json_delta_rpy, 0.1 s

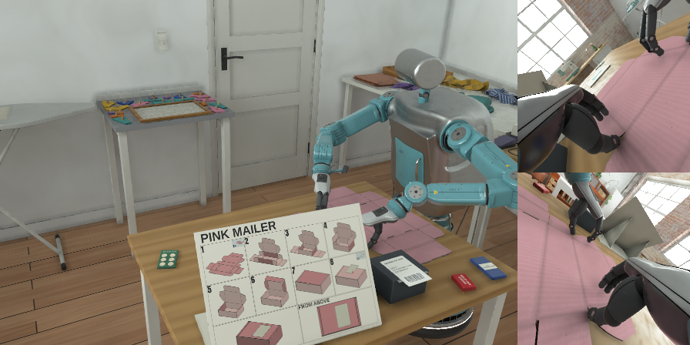R 606 178 22, 10 22 -97, 44 86 24, 41, tips 15 19 124, 21 75 125, 4 75 125. L 563 389 23, 25 -1 -97, -97 6 -25, 41, tips 15 -19 124, 21 -75 125, 4 -75 126. Base. Camera 1214 1473 801, -26 -88 -41, -96 28 1

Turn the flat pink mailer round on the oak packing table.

{"right": {"position": {"x": 2.5, "y": -0.2, "z": 2.6}, "rotation": {"roll": -0.2, "pitch": -0.1, "yaw": -0.2}, "grip": 0.42}, "left": {"position": {"x": -0.8, "y": 4.1, "z": 2.4}, "rotation": {"roll": 0.0, "pitch": 0.0, "yaw": 0.4}}}
